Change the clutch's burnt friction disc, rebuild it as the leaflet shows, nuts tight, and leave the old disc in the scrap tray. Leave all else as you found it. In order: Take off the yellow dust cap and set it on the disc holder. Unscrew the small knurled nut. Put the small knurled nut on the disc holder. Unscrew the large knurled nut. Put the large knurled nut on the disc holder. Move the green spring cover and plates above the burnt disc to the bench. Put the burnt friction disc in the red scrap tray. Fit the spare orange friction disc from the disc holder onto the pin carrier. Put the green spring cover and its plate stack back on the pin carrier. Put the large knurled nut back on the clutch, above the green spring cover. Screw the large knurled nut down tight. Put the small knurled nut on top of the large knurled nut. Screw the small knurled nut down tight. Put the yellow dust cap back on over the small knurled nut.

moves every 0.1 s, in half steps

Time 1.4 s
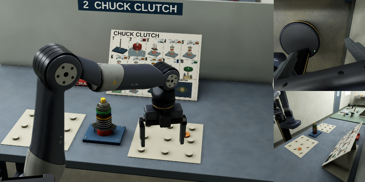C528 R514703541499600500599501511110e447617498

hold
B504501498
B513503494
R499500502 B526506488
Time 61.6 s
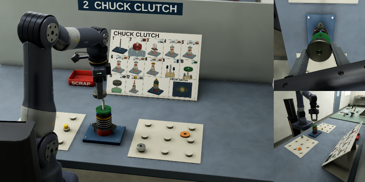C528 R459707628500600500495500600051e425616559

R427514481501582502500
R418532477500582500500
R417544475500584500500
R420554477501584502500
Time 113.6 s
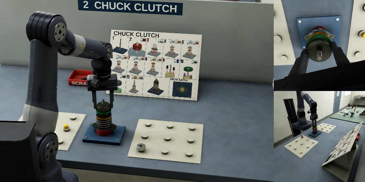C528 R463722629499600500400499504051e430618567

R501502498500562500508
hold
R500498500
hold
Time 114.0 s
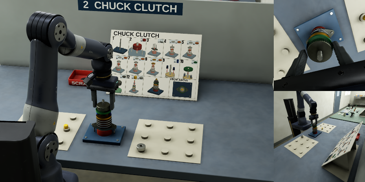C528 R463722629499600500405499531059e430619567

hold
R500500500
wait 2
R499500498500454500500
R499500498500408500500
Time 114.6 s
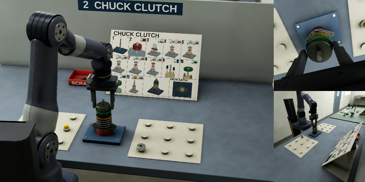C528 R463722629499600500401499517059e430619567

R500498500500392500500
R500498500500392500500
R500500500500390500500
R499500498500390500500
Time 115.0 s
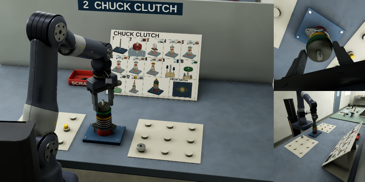C528 R463722629500600499428499431059e430619567

R501500498500390500500
R502498499500392500500
R500500500500390500500
R500500500500390500500
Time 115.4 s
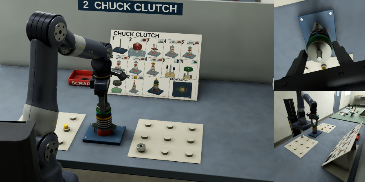C528 R463722629500600500502500400059e430619567

R499500498500390500500
R499498498500388500500
R499498498500392500500
R500500500500392500500
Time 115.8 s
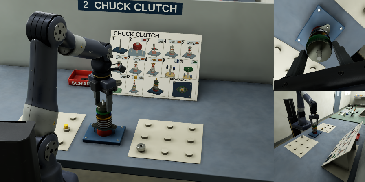C528 R463722629500600500576500435059e430618567

R500500500500390500500
R502500499500390500500
R501498498500390500500
R499500498500390500500
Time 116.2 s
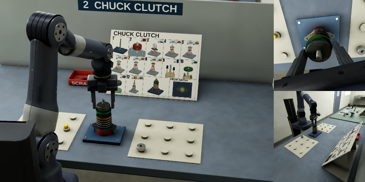C528 R463722629499600500599501513059e430618567

R500500500500390500500
R500500500500390500500
R500498500499390498500
R499498498499390498500
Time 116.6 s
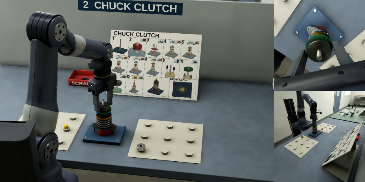C528 R463722629500600499557501582059e430619567

R499500498500392500500
R500500500500392500500
R502500499500390500500
R500500500500398500500
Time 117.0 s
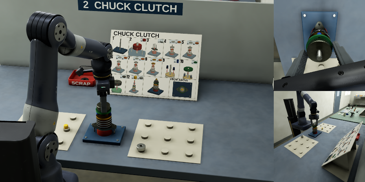C528 R463722629499600499478501598059e430619567

R499500498500436500500
hold
hold
R500498500500500500479
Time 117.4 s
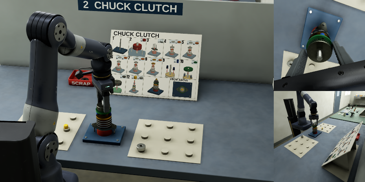C528 R463722629500600499461500592059e430619567

hold
hold
hold
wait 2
R502500499500548500500
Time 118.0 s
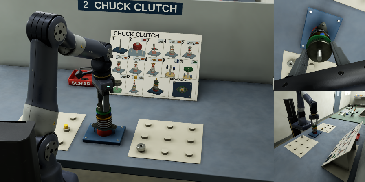C528 R463722629500600499460500592051e430619567

R502500499502594499500
R502500499502608499500
R502500499500608500500
R500500500502610499500
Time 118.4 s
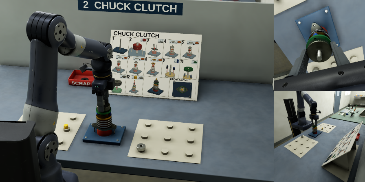C528 R463722629499600499535501594051e430619567

R500500500502608499500
R501500498502610499500
R501500498502610499500
R501500498500610500500
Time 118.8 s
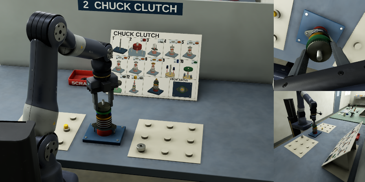C528 R463722629499600500593501537051e430619567

R501500498500610500500
R499500498500612500500
R499500498500610500500
R499500498500610500500
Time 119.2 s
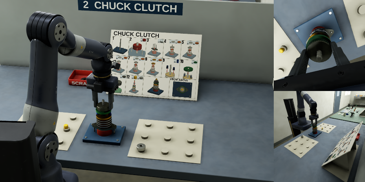C528 R463722629499600500594501466051e430619567

R499500498500610500500
R499500498500610500500
R499500498500610500500
R499500498500610500500
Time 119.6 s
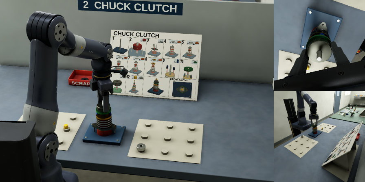C528 R463722629499600500528500404051e430619567

R499500498500610500500
R499500498500608500500
R499500498500610500500
R500500500500610500500
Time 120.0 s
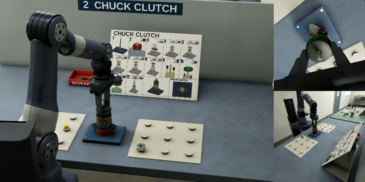C528 R463722629500600500457499410051e430619567

R500500500500610500500
R500500500500610500500
R500500500500612500500
R500500500500610500500
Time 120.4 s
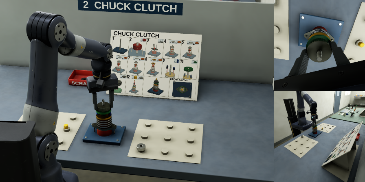C528 R463722629500600499402499482051e430619567

R500500500500602500510
R500500500500564500508
R501500498502522499500
hold
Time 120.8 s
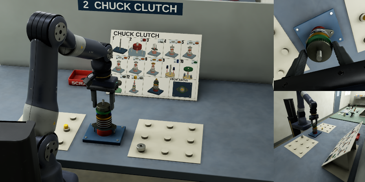C528 R463722629499600499405500530059e430619567

R499498498500500500500
hold
R500500500
hold
hold
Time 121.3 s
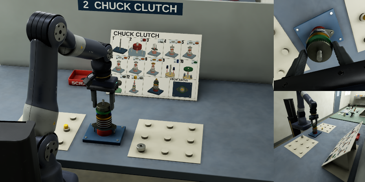C528 R463722629500600500405500531059e430619567

R500498500500454500500
R500498500500406500500
R499500498500390500500
R499500498500390500500
